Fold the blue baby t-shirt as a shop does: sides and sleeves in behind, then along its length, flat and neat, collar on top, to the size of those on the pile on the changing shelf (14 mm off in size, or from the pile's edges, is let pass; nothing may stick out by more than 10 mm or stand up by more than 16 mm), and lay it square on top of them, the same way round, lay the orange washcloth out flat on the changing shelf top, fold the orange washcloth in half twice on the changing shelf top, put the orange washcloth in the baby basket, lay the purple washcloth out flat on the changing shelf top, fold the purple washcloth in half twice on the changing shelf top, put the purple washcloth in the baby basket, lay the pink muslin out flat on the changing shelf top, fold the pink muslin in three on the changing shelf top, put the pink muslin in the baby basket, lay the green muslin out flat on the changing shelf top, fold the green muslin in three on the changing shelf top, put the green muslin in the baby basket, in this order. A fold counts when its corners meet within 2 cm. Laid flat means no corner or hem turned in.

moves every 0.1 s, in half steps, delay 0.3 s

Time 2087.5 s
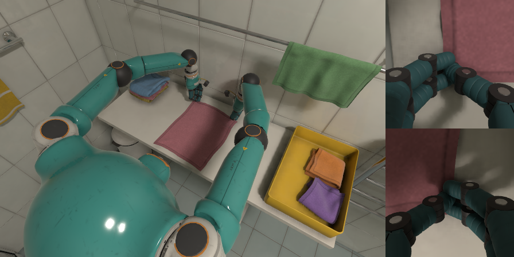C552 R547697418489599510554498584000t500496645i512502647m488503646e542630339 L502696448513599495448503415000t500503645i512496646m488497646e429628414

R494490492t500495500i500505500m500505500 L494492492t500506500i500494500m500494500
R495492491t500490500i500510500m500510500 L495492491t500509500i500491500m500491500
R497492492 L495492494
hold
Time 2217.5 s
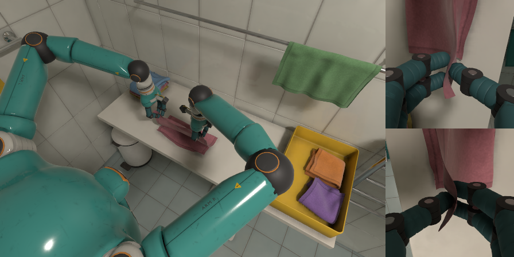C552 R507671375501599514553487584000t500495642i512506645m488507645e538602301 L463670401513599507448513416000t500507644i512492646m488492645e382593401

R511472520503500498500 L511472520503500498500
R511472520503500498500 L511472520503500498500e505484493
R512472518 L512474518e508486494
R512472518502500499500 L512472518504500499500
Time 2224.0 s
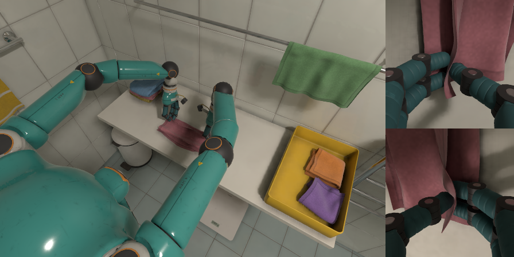C552 R515695389480596482552525582000t500495642i512506645m488507645e515628327 L471695415492596474449474418000t500507644i512492646m488492645e410620399

R492480486505500496500 L492480486505500496500
R492482483506500498500 L492482486505500496500e475468507
R492482483506500498500 L490482485506500498500e477468506
R492480483 L490480485505500496500
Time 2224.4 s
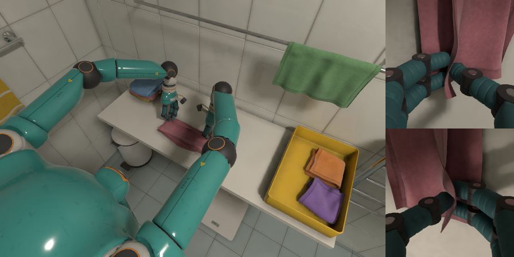C552 R514693388482597484552524582000t500495642i512506645m488507645e520624323 L471693414494597476449476418000t500507644i512492646m488492645e406617401

R490478485503500498500 L490480485505500496500
R490480485505500496500 L490480485505500496500
R491478482508500497500 L491478482506500495500
R489478480509500495500e526466472 L488476482509500495500
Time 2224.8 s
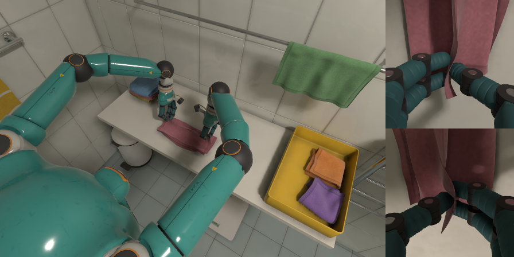C552 R513689384484598487552520583000t500495642i512506645m488507645e526620318 L469689411496598480448481417000t500507644i512492646m488492645e401611402

R488474479511500494500 L487476480509500495500
R487474480509500495500 L487476480509500495500
R487474480509500495500 L488474479508500494500
R488478479509500495500 L488478479508500494500
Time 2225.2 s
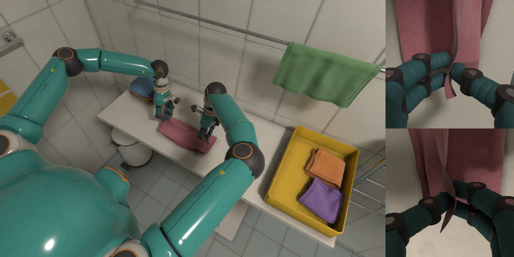C552 R510685381488599493553512584000t500495642i512506645m488507645e532613312 L466684407499599486447488416000t500507644i512492646m488492645e394605403

R487480477511500494500 L487480477509500493500
R486484476509500495500 L487484477511500494500
R484488474508500494500 L484488474509500495500e478474495
R483490472506500495500 L483492472508500497500e479474493
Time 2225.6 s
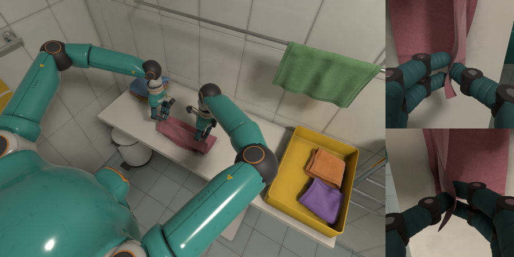C552 R508680376492600501553504585000t500495642i512506645m488507645e536608306 L464679403504600492447496415000t500507644i512492646m488492645e388600403

R486492473506500495500 L484492474506500495500
R487498477508500497500 L488496479506500495500
R492510486 L490508485
R496518495 L495518494
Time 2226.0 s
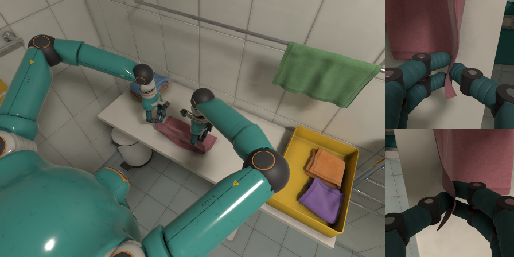C552 R504677372496600506553497585000t500495642i512506645m488507645e538604302 L461677398507600499447503415000t500507644i512492646m488492645e385596402

R501516502497500502500 L501518504497502502500
R505510509494500505500 L505512509495502504500
R508506514491500505500 L508506514492500503500
R511508517491500505500 L510508515491500505500
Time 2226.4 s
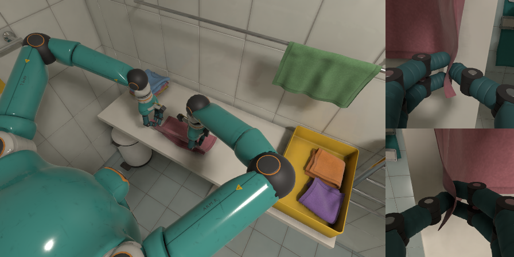C552 R503679369498600510553493584000t500495642i512506645m488507645e539604300 L459678395510600502447507415000t500507644i512492646m488492645e382595402

R512510518491500505500 L511510520492500506500
R511512517491500505500 L511510520491500507500
R511514517491500505500 L511512517489500506500
R509514518492500506500 L511516517491500505500
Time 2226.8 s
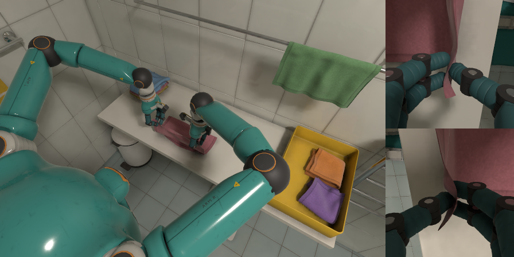C552 R504681371494600503553501585000t500495642i512506645m488507645e537608304 L460681398506600496447500415000t500507644i512492646m488492645e386599403

R512516518491500507500 L509518518492500506500
R511518517489500506500 L509518518491500507500
R512518518491500505500 L509518518489500506500
R512518518491500505500 L509518518491500505500
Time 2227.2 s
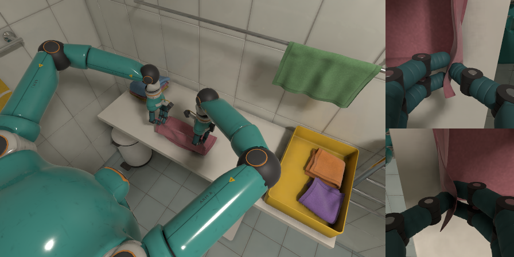C552 R507684375489599496553509584000t500495642i512506645m488507645e534612309 L463684401501599489447491416000t500507644i512492646m488492645e391603403

R511518517491500505500 L509516518492500506500
R511518517492500506500 L512518518492500506500
R512518518494500505500 L512518518492500503500
R512518518492500503500 L511518520492500503500
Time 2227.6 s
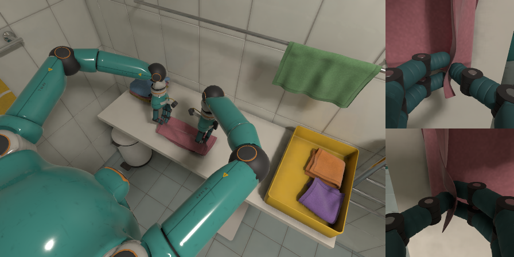C552 R509687378485598490553517583000t500495642i512506645m488507645e531616313 L465687404498598482448483417000t500507644i512492646m488492645e395607403

R509516518492500503500 L509516518492500506500
R510516515492500503500 L510516515494500505500
R510514513495500504500 L507514512495500504500
R509514511495500504500 L506512511495500504500
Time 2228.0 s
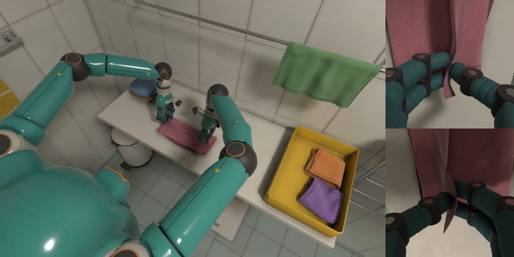C552 R511691382481597484552524582000t500495642i512506645m488507645e526621318 L467690408494597476448476418000t500507644i512492646m488492645e401613402

R506512511 L506512511497500502500
R505512509496500501500 L505512509497500502500
R505506506 L502506506
hold
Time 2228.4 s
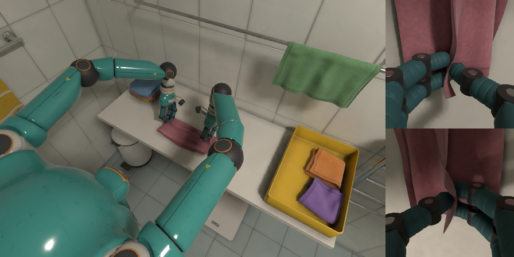C552 R513694385478595479551529581000t500495642i512506645m488507645e519626324 L469693411491595471449471419000t500507644i512492646m488492645e407618401

hold
hold
R501500502505498496500 L502500503506500498500
R501498504507498492500t500504498i500496498m500495498 L504498505510500497500t500493497i500506498m500506498
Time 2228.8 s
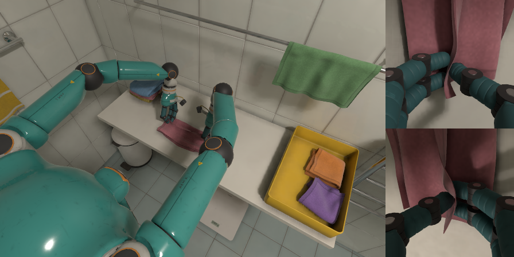C552 R514695386478595477551531580000t500495642i512506645m488507645e515628327 L470695412490595470449469420000t500507644i512492646m488492645e410620400

R504496505508500488500t500497501i500501500m500501500 L505496506513502497500t500500499i500500499m500501500
R504498505510500490500t500490503i500507501m500507501 L502498506513502497500t500507501i500494501m500494501
R505498506508500491500t500490503i500507501m500507501 L502498506513500497500t500508502m500494501
R503498508508498491500t500491502i500507501m500507501 L505498506513500497500t500508502i500493501m500493501
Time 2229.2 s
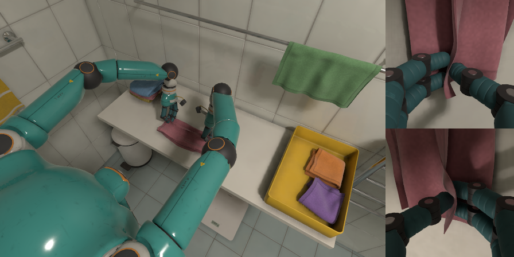C552 R514695387482596480551526582000t500495642i512507645m488507645e518626325 L470695413491596475449474418000t500508644i512492646m488492646e408618400

R501498507510498490500i500505501 L505498506513502497500e499480498
R503498508510500490500t500497500m500503500 L505498506513502497500t500503500i500497500m500497500
R503498508507500492500 L505498506510500497500i500498500
R506500508506500495500t500498500i500502500m500502500 L506500508508500497500t500502500i500498500m500498500
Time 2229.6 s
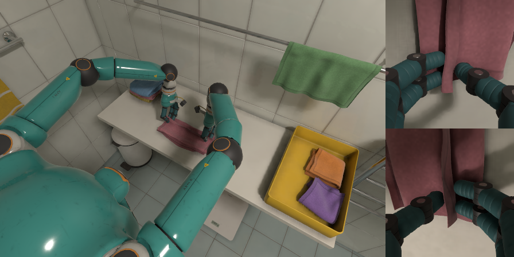C552 R515695388489599486552517584012t500485645i512514646m488514646e521623323 L471694414493599485448483416013t500516646i512486647m488486647e407615400

R505502509508500497500 L505502509506500495500t500501500
R505500509508500497500t500498500i500502500m500502500 L505500509508500497500t500501500i500498500m500498500
R505500509506500495500 L505500509508500497500t500501500
R506500508508500494500t500498500i500502500m500502500 L507500509508500494500t500502500i500498500m500498500
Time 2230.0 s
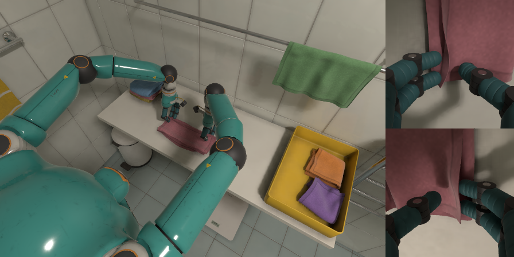C552 R516695390495599491553510584017t500482645i512516647m488516646e522622322 L472694416495599491447490416018t500518646i512483647m488484647e407613400

R507500509508500497500t500499500 L506500511508500494500
R506500511508500497500 L507500509506500495500
R506500511506500495500 L507500509506500498500
R507500512505500496500 L507500512506500498500
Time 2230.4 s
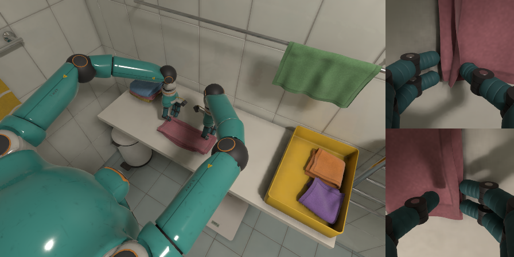C552 R517695392498600497553503585021t500480645i512519647m488518646e523621321 L473694418499600497447497415022t500520646i512481647m488481647e405612401

R507498512503500498500 L507498512505500496500
R507500512506500498500 L507500512503500498500
R508500514506500498500 L507500512503500498500
R510500513505500496500 L509498511505500496500
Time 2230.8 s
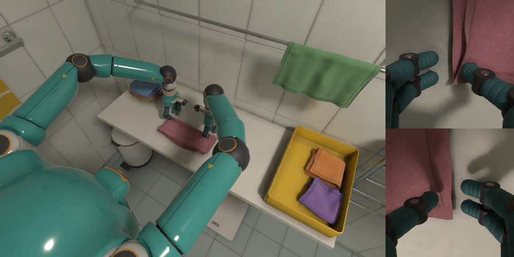C552 R519695394501600501553498585022t500480645i512519647m488519646e522621321 L475694421501600502447502415023t500520646i512481647m488481647e406612400

R506498511503500498500 L507498512506500498500
R505496509503500498500 L506498511506500498500
R505490509503500498500 L505492509
R505484509503500498500 L503482508503500498500
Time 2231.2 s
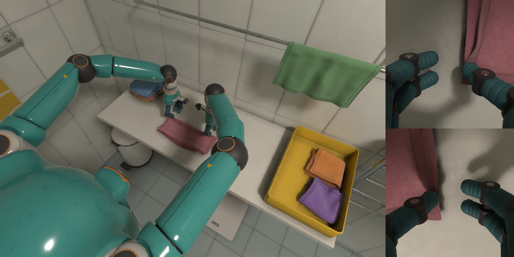C552 R521695397503600505553495585022t500480645i512519647m488519646e522621322 L477694423503600504447505415023t500520646i512481647m488481647e406612400

R502476506504500499500 L505474506503500498500
R502472503504500499500t500499500i500501500m500501500 L502472503503500498500t500501500i500499500m500499500
R502474496505500503500e517476486 L497474500499500496500
R500476487507500509500t500498500i500502500m500502500e530478474 L492476493497502492500t500502500i500498500m500498500
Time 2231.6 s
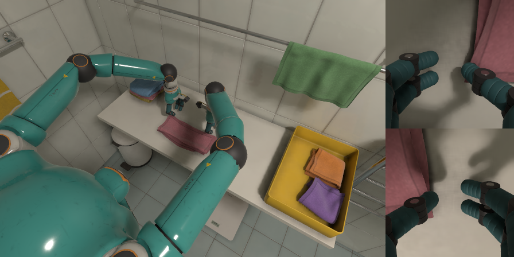C552 R522692399505600507553491585022t500480645i512519647m488519646e522619322 L478691425505600508447509416023t500521646i512481647m488481647e406610400

R497476477508498514500e543482461 L486478488497502492500t500501500i500499500
R495472465510498515500t500498500i500502500m500502500e550480450 L481474482497500492500t500502500i500498500m500498500
R491478451508498517500 L472480474494500492500i500499500
R488476443508498514500t500498500i500502500m500502500 L467476468494502492500t500502500i500498500m500498500
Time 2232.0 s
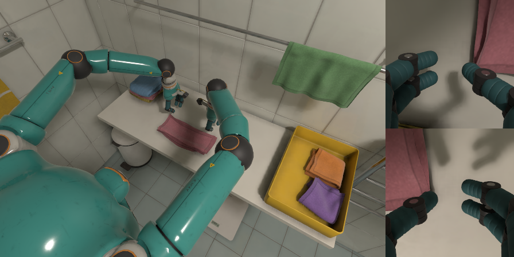C552 R522686398501599512553489584025t500478645i512521647m488520647e528614316 L477686425509599507447511416026t500522646i512479647m488479647e401607401

R486478434508498514500 L463478463494502492500e444472504
R485478433508498514500 L463480463494500492500
R491486456 L474488474496500495500
hold
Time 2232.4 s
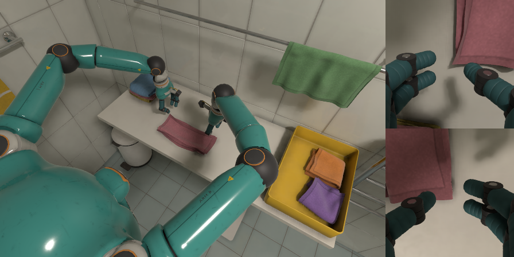C552 R519681387490598519553489584029t500476645i512523647m488522647e539610302 L471681419515599503447511416029t500524646i512478647m488478647e390602403

hold
R501502502498500501500
R500500500
hold
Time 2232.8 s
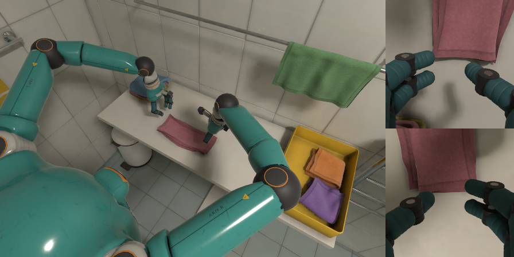C552 R517679379486596522553489584030t500476645i512523647m488523647e543609296 L466679414518598502447511416030t500524646i512477647m488477647e385600403

hold
hold
hold
hold
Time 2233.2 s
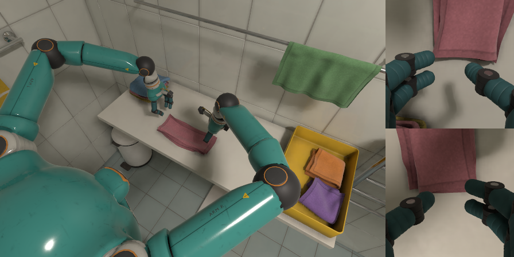C552 R517679380485597521553489584030t500476645i512523647m488523647e542609296 L467679415518598501447511416030t500524646i512477647m488477647e385600403

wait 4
R497500500 L500498500498484501500
R497500500497500500500t500499500i500501500m500501500 L500498500496468501500t500501500i500499500m500499500
R496500501496500498500 L500498497494462499500
R496500501496500498500t500499500m500501500 L500498497494462499500
R496500498498500497500 L499498498496462501500
